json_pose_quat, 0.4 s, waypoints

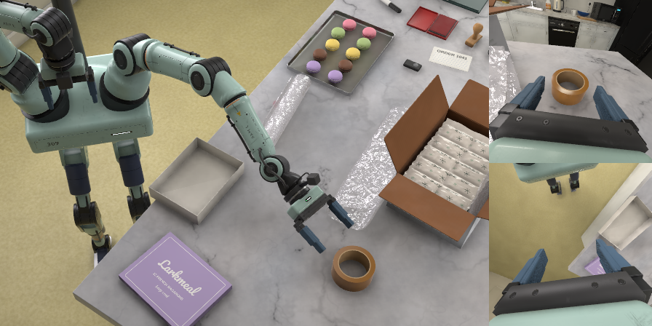R 297 12 1235, 0 0 -100, 0 100 0, 94. L 659 588 1000, 81 50 -31, 52 -85 -1, 94. Camera 1448 194 2392, -60 13 -79, 20 98 0
{"right": {"position": [0.297, 0.012, 1.235], "rotation": [0.001, 0.000, 1.000, 0.000], "gripper": 0.094}, "left": {"position": [0.659, 0.588, 1.000], "rotation": [0.163, -0.778, -0.219, -0.565], "gripper": 0.094}}

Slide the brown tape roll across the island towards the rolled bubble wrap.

{"right": {"rotation": [0.000, 0.000, 1.000, 0.000]}, "left": {"position": [0.680, 0.603, 0.949], "rotation": [0.162, -0.777, -0.226, -0.564]}}
